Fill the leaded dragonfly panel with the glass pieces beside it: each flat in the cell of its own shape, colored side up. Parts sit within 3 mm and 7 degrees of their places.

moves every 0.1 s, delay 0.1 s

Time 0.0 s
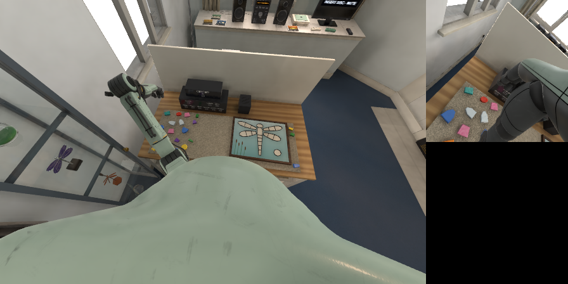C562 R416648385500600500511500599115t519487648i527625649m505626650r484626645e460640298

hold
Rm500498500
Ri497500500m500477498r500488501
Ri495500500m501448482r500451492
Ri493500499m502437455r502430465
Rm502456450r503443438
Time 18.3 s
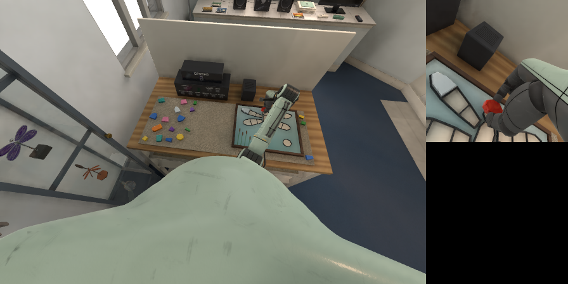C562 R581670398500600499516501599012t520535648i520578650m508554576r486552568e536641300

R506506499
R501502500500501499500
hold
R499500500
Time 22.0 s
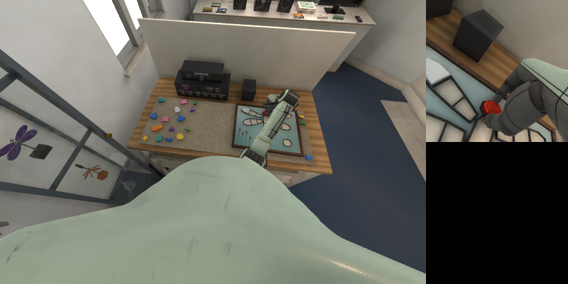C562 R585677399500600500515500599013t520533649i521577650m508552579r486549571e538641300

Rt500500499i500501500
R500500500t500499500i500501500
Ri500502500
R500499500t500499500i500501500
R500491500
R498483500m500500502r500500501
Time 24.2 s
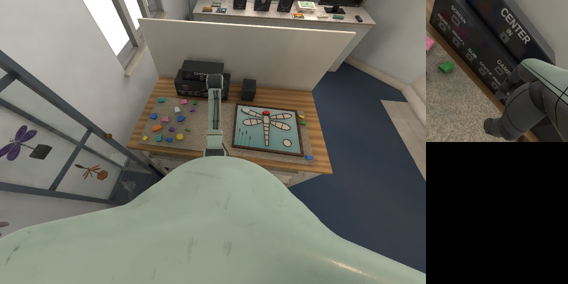C562 R497667413512599500493501600027t519525648i520588650m508553590r486548580e499646305

R435501510500494498500
R436501510501495498500
R440505510501496499500
R447509508501496499500
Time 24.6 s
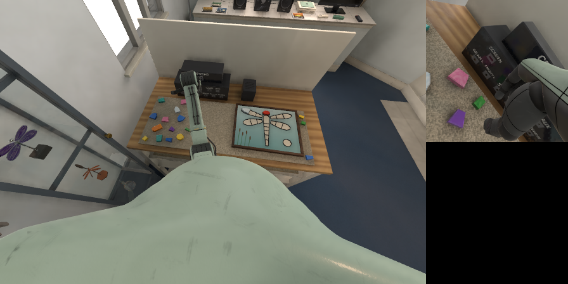C562 R468667417516599502485500599027t519525648i520588650m508553590r486548580e486641309

R464511506501497499500
R481510503501498500500
R494506501
R500502500
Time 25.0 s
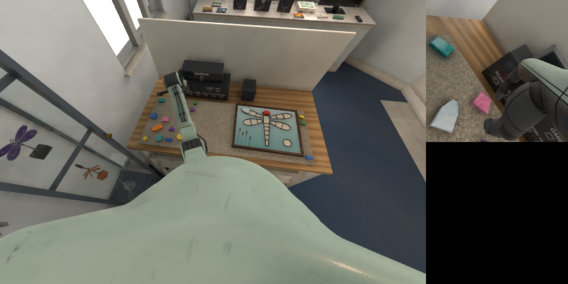C562 R451671420518598503480500598027t519525648i520588650m508553590r486548580e479638311

R501500500
hold
R500500501
R498503505
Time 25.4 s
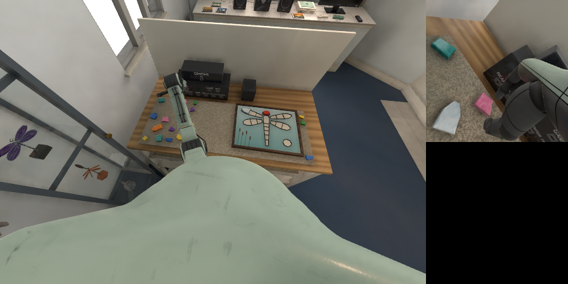C562 R451672420517598504480500598027t519525648i520588650m508553590r486548580e479638311

R495505509500499500500
R494509510
R496513508500499500500
R498514504
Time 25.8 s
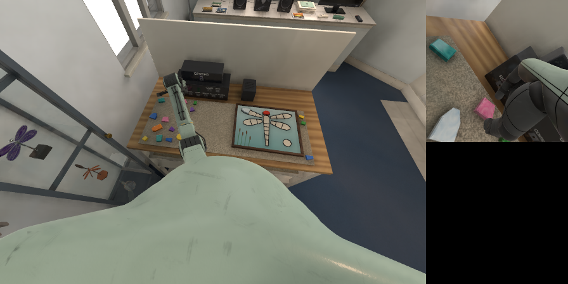C562 R449674423517598504479500598027t519525648i520588650m508553590r486548580e477636313

R500512501t500501500i500499500
R500510500t500505500i500496500
R500506500t500508500i500492500
R500503500t500509500i501490500
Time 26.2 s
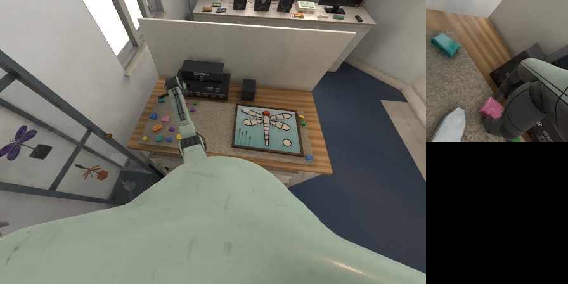C562 R448680424517598504479500598023t519528648i520586650m508553590r486548580e477635313

Rt500501500i500498500
Rt501504499i501494499m500500498r500501498
R500501499t501508498i501491498m500499496r500500496
R500497499i501490498
R500492499t500509499i501489498m500500496r500500497
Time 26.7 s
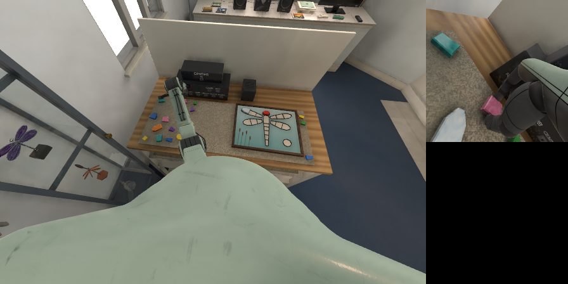C562 R448680424517598504479499598017t520532648i520583650m508552588r486549577e477636313

R500482500m500500496r500500497
R500477500t501510498m500500496r500500497
R500484501t501509498i501492498m500500496r500501497
Rm500500496r500501497
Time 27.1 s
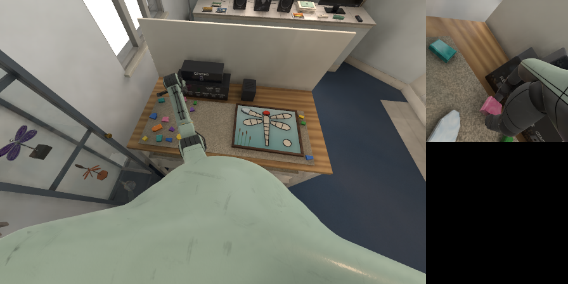C562 R448674424517598504479500598016t519532649i520581650m508552582r486548573e477635314

Rm500500496r500501497
Rr500501497
R502499499m500501498
R508494497500499500500
